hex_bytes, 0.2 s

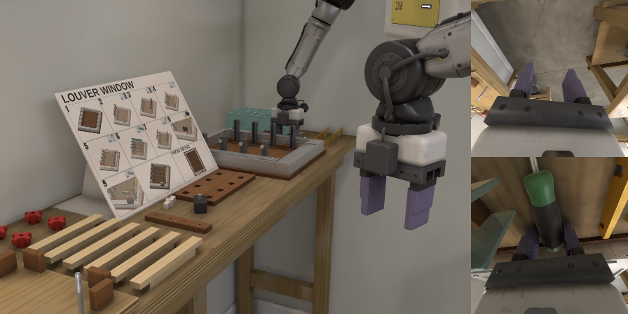R 163 436 1683, -2 100 -4, 89 0 -46, 43. L 198 253 627, 0 100 -1, 66 -1 -75, 52. Base. Camera 453, 0 28 96, 100 0 0

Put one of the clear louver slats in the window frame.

8008008008008008008A7800800800800800800720800800800
